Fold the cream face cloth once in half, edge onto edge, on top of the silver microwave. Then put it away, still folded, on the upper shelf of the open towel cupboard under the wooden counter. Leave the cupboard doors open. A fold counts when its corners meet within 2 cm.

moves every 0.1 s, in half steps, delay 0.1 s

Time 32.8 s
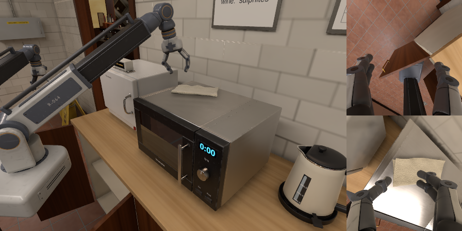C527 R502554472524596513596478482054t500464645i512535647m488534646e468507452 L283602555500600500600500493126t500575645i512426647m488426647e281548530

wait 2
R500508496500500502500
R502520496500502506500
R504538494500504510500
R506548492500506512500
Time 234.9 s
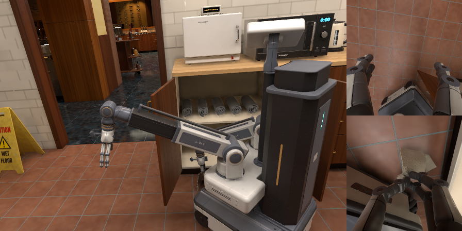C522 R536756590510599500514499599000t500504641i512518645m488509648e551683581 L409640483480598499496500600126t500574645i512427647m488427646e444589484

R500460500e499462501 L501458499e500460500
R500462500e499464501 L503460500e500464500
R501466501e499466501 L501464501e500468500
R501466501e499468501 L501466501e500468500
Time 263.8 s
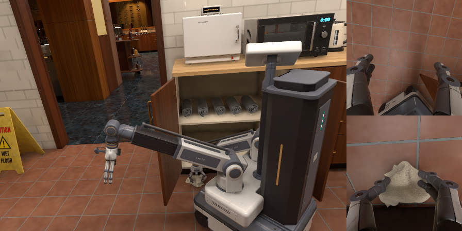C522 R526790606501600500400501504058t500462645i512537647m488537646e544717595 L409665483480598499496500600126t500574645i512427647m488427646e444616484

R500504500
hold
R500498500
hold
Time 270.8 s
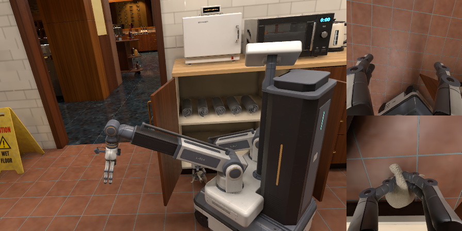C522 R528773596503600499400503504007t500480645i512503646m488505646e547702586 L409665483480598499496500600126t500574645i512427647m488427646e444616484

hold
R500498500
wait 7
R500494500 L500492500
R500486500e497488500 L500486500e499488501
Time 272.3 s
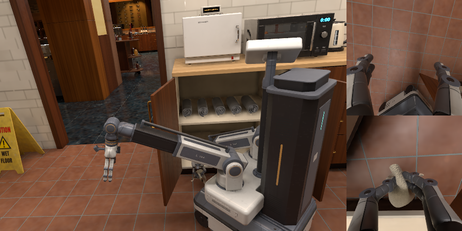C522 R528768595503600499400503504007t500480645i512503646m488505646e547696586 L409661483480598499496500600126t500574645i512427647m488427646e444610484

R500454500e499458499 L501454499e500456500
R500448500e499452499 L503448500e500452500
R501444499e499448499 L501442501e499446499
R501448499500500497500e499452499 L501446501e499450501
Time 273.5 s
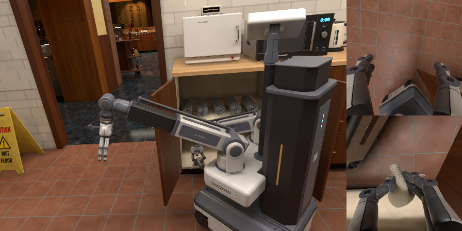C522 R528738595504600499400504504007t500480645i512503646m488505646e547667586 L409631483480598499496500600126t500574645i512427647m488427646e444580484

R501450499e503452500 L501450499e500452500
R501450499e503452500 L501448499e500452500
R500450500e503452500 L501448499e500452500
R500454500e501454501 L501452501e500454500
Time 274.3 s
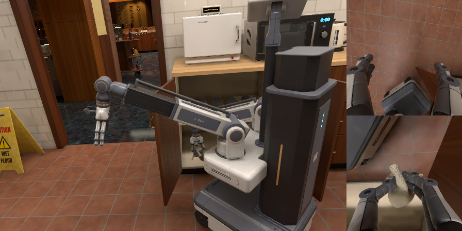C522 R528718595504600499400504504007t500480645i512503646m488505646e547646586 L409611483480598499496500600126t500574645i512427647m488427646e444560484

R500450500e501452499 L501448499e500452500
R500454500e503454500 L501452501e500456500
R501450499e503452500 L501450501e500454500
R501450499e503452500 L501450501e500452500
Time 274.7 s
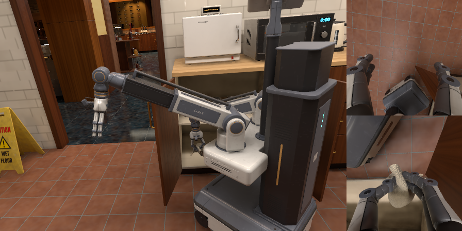C522 R528709595504600499400504504007t500480645i512503646m488505646e547637586 L409601483480598499496500600126t500574645i512427647m488427646e444550484

R500450500e503452500 L503450500e500454500
R500450500e503452500 L501450499e500452500
R501452501e503454500 L501450499e500454500
R503452500e503454500 L501450499e500454500
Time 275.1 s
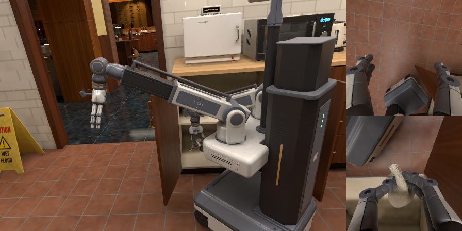C522 R528698595504600499400504504007t500480645i512503646m488505646e547627586 L409591483480598499496500600126t500574645i512427647m488427646e444540484

R500452500e503454500 L503452500e500454500
R500450500e501452499 L501450501e500454500
R500450500e501452499 L501450501e500452500
R501452499e503454500 L501452501e500454500
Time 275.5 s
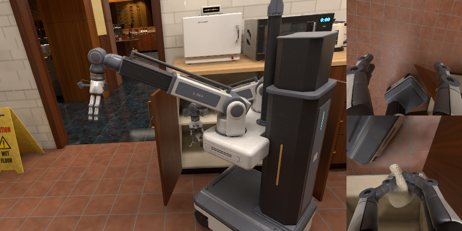C522 R528688595504600499400504504007t500480645i512503646m488505646e547617586 L409581483480598499496500600126t500574645i512427647m488427646e444531484

R501452499e503454500 L501450499e500454500
R501452501e503454500 L501450499e500454500
R501456501e501458501 L503454500e500458500
R500462500e500462500 L503462500e501464501
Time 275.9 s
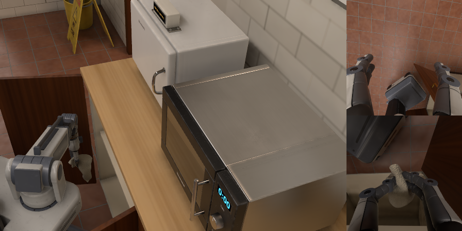C542 R394877588500600496463504593007t500480645i512503646m488505646e393806567 L243770650491598518589500545126t500574645i512427647m488427646e258720619

R499470498e499470498 L502470499e501472497
R500476500e499478498 L499476498e499480498
R502482499 L501482497
L501486497
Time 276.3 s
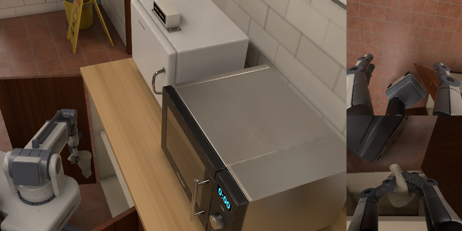C542 R394872588500600496463504593007t500480645i512503646m488505646e393801567 L243765650491598518589500545126t500574645i512427647m488427646e258715619

hold
L500496500
R499496498
hold
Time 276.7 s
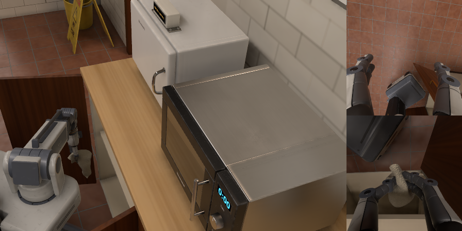C542 R394871588500600496463504593007t500480645i512503646m488505646e393801567 L243764650491598518589500545126t500574645i512427647m488427646e258715619

hold
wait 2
R500496500e500498500 L501494497e500498500
R500490500 L501490497
R500482500e501484497 L501482497e501486497
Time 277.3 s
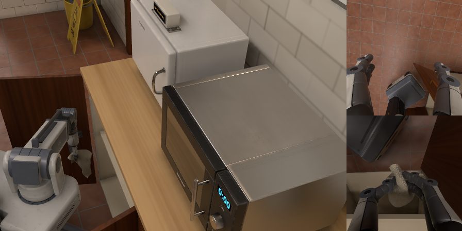C542 R394871588500600496463504593007t500480645i512503646m488505646e393800567 L243763650491598518589500545126t500574645i512427647m488427646e258714619

R502474499e501476497 L500472500e500476500
R502466499e501466497 L500462500e500466500
R499458498e501460497 L501458497e500460500
R499450498e499452498 L501450497e501454497
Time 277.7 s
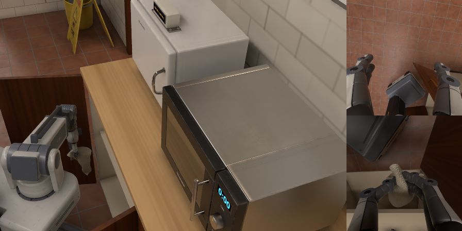C542 R394864588500600496463504593007t500480645i512503646m488505646e393793567 L243757650491598518589500545126t500574645i512427647m488427646e258707619

R499444498e501448497 L501442497e500448500
R502442499e501446497 L501442497e500446500
R502446499e501448497 L501444497e500448500
R500450500e499452498 L499448498e500452500
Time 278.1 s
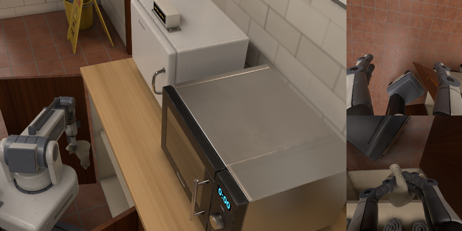C542 R394853588500600496463504593007t500480645i512503646m488505646e393782567 L243745650491598518589500545126t500574645i512427647m488427646e258696619

R500452500e499454498 L500450500e500454500
R499452498e499454498 L501452497e500456500
R501452497e501454497 L501452497e500456500
R501450497e501452497 L501450497e500454500
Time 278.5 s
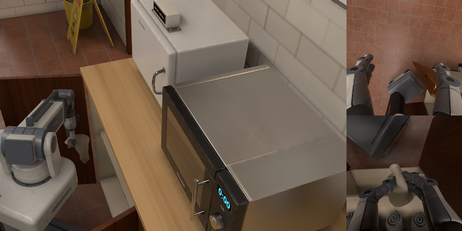C542 R394843588500600496463504593007t500480645i512503646m488505646e393773567 L243735650491598518589500545126t500574645i512427647m488427646e258686619

R500450500e501454497 L500450500e500454500
R500458500e500460500 L502458499e500460500
R500458500e499460498 L501456497e500460500
R502454499e501454497 L501452497e500456500
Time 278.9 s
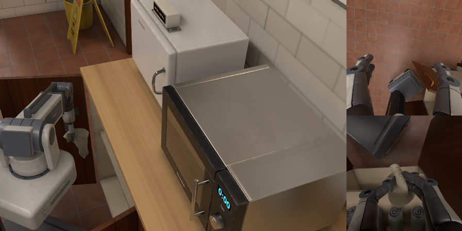C542 R394834588500600496463504593007t500480645i512503646m488505646e393763567 L243726650491598518589500545126t500574645i512427647m488427646e258677619

R501450497e501452497 L501450497e500454500
R499452498e501454497 L501452497e500454500
R499448498e499452498 L501448497e500452500
R500450500e499452498 L499450498e500452500
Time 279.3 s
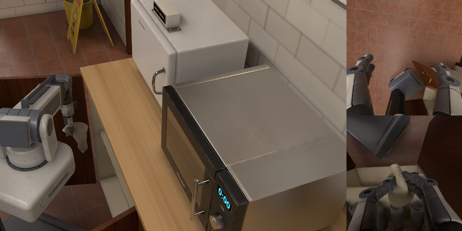C542 R394824588500600496463504593007t500480645i512503646m488505646e393753567 L243716650491598518589500545126t500574645i512427647m488427646e258667619

R502450499e501452497 L499448498e500452500
R502452499e501454497 L502450499e500452500
R501452497e501454497 L502450499e500454500
R499454498e499456498 L501454497e500458500
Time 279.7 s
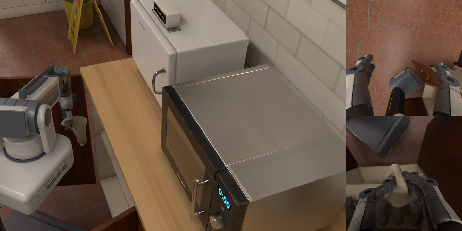C542 R394814588500600496463504593007t500480645i512503646m488505646e393743567 L243706650491598518589500545126t500574645i512427647m488427646e258657619

R499452498e499454498 L501452497e500456500
R500450500e499454498 L501450497e500454500
R502454499e501456497 L501454497e500456500
R501462497e502462499 L501460497e500462500
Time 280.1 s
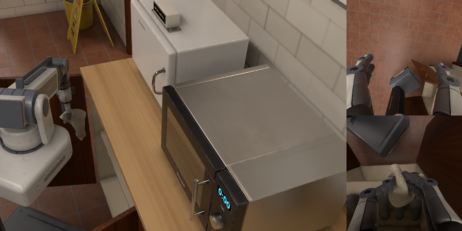C542 R394804588500600496463504593007t500480645i512503646m488505646e393734567 L243697650491598518589500545126t500574645i512427647m488427646e258648619

R501470497e501470497 L499468498e500472500
R500478500 L499478498
R500486500e499490498 L501488497e501490497
hold
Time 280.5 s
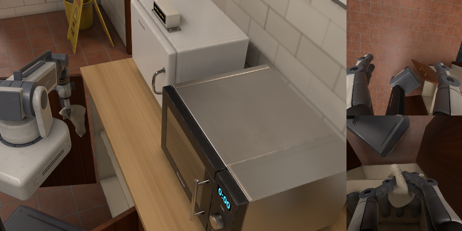C542 R394800588500600496463504593007t500480645i512503646m488505646e393730567 L243693650491598518589500545126t500574645i512427647m488427646e258644619

hold
hold
hold
hold
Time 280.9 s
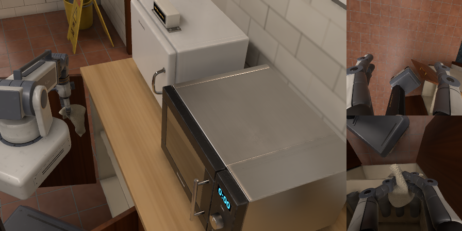C542 R394800588500600496463504593007t500480645i512503646m488505646e393729567 L243693650491598518589500545126t500574645i512427647m488427646e258643619

hold
hold
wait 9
R497486499500502500500
R496472499500508500500
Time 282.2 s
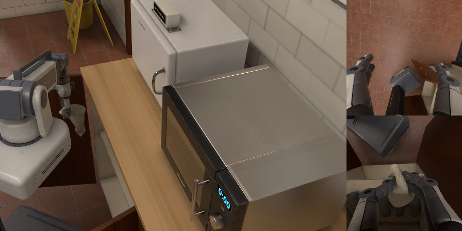C542 R394800588500600496463504593007t500480645i512503646m488505646e393729567 L243693650491598518589500545126t500574645i512427647m488427646e258643619

R492450501500514500500
R486432503500518500500
R484412502500524500500
R485398501500528500500
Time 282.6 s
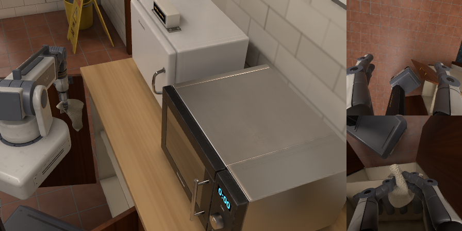C542 R392789589500600496473504596007t500480645i512502646m488505646e391718567 L243693650491598518589500545126t500574645i512427647m488427646e258643619

R491392503502532499500
R495390504504534499500
R499388503506536500500
R503388501508536499500
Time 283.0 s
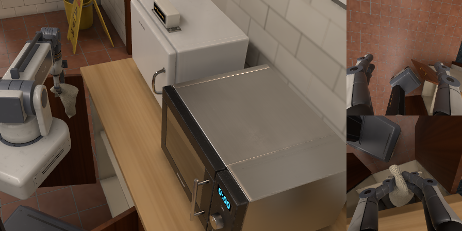C542 R390766590500600499496501600006t500481644i512502646m488505647e390700565 L243693650491598518589500545126t500574645i512427647m488427646e258643619

R507390502510536499500t500521491
R513392500509536495500
R523396498509536490500
R530402496509536488500
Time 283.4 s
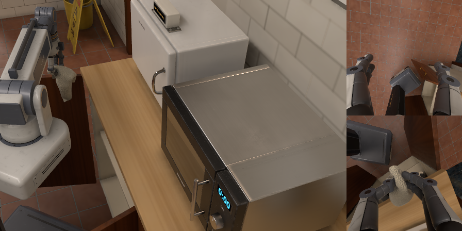C542 R392743590503600505522494597005t500482644i512502646m488505647e390683562 L243693650491598518589500545126t500574645i512427647m488427646e258643619

R538408493507536485500
R545410490507536483500
R552414486509534482500m500482491
R555418483509534484500
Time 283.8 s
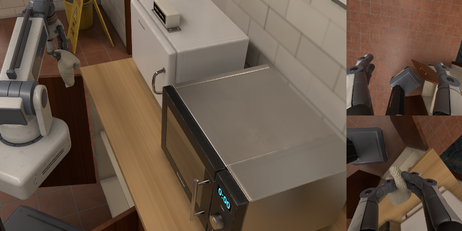C542 R400724589515598509544485588003t500482644i512501645m488504646e391670559 L243693650491598518589500545126t500574645i512427647m488427646e258643619

R560422479509536484500
R562424478509536484500t500520491
R565426473510536486500i500485492
R567430468512536487500
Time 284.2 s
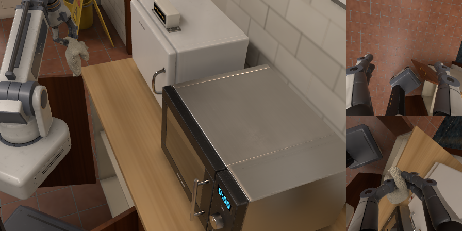C542 R413708585528595510563474573003t500483644i512501645m488504646e395659555 L243693650491598518589500545126t500574645i512427647m488427646e258643619

R570432465512536487500m500482490
R573434461513536489500
R574436457511536490500
R576440452512536492500
